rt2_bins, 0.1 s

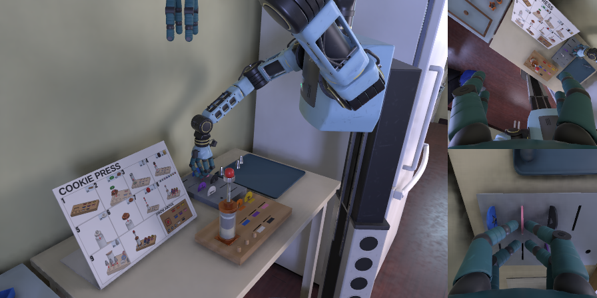R 446 -295 54, 0 0 -100, -81 59 0, 8, tips 19 -14 130, 19 11 130, -19 11 130, -19 -11 130. L 449 194 669, 0 0 -100, 0 -100 0, 112, tips 19 66 131, 19 -66 131, -19 -66 131, -19 66 131. Base. Camera 350 978 745, 1 -91 -41, -100 -2 2

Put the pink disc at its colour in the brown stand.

0 128 128 128 128 128 128 224 128 128 128 128 128 128 128 128 128 128 128 128 128 128 128 128 128 128 0 128 128 128 128 128 128 128 128 128 128 128 128 128 128 128
